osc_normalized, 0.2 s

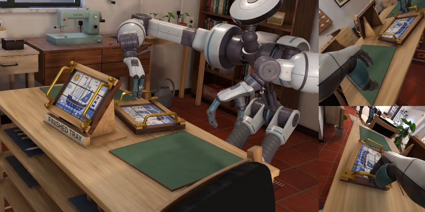R 632 -271 79, -3 2 -100, 55 83 0, 0, tips 21 51 152, 29 63 155, 6 61 152. L 679 257 121, 0 0 -100, -71 70 0, 66, tips 21 -15 153, 30 -101 155, 5 -101 154. Base. Camera 1997 1104 693, -70 -63 -32, -69 72 8

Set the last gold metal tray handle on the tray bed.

[0.001, 0.000, -0.014, 0.000, 0.000, 0.000, 1.00, 0.000, 0.000, 0.000, 0.000, 0.000, 0.000, 0.000, 0.000, 0.000, 0.000, 0.000, 0.000, 0.000, 0.000, 0.000, -0.11, 0.000, 0.000, 0.000, 0.000, 0.000, 0.000, 0.000, 0.000, 0.000, 0.000, 0.000, 0.000]
